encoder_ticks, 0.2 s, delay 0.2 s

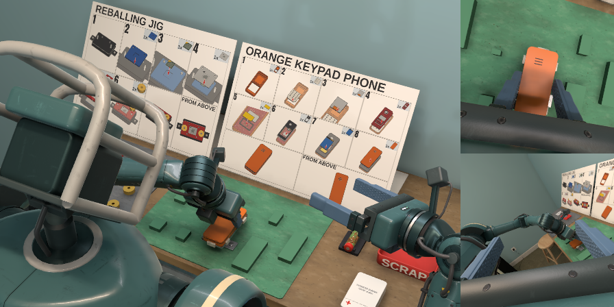R joints 21 40 28 118 -57 88 -9, 363 -255 359, 24 97 -7, 90 -25 -35, 110. L joints 64 21 -77 99 -139 89 73, 510 41 47, 45 0 -89, 1 -100 0, 47. Torso joints 380. Camera -431 -522 1105, 67 39 -63, 49 -87 -1
2289,2501,2367,3385,1401,3047,1943,110,2776,2289,1173,3179,467,3061,2882,47,380

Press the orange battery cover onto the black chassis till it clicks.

2290,2501,2366,3386,1401,3046,1944,110,2777,2288,1174,3177,473,3062,2881,61,380
